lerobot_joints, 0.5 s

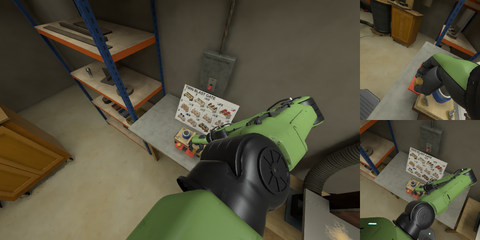R joints -59 71 107 2 69, 245 -356 128, -2 24 -97, 98 19 3, 17, tips 15 31 124, 24 62 125, 6 63 126, -11 43 56. Torso joints 940. Base. Head -49 52. Camera 100 -57 829, 41 -47 -78, -75 -66 0
{"j1.pos": -59.2, "j2.pos": 70.9, "j3.pos": 107.2, "j4.pos": 2.1, "j5.pos": 69.4, "grip.pos": 18, "thumb_x.pos": 14.8, "thumb_y.pos": 30.7, "thumb_z.pos": 124.5, "index_x.pos": 24.1, "index_y.pos": 62.3, "index_z.pos": 125.0, "middle_x.pos": 5.8, "middle_y.pos": 62.9, "middle_z.pos": 125.6, "ring_x.pos": -10.8, "ring_y.pos": 43.4, "ring_z.pos": 55.9, "t1.pos": 940.1, "forward.pos": 0.0, "left.pos": 0.0, "turn_left.pos": 0.0, "pan.pos": -48.7, "tilt.pos": 51.6}

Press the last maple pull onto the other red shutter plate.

{"j1.pos": -55.9, "j2.pos": 68.7, "j3.pos": 117.9, "j4.pos": -20.1, "j5.pos": 64.4, "grip.pos": 2, "thumb_x.pos": 15.3, "thumb_y.pos": 44.0, "thumb_z.pos": 120.5, "index_x.pos": 23.2, "index_y.pos": 57.5, "index_z.pos": 123.5, "middle_x.pos": 5.7, "middle_y.pos": 55.7, "middle_z.pos": 122.6, "ring_x.pos": -10.8, "ring_y.pos": 43.4, "ring_z.pos": 55.8, "t1.pos": 939.4, "forward.pos": 0.0, "left.pos": 0.0, "turn_left.pos": 0.0, "pan.pos": -48.6, "tilt.pos": 51.6}
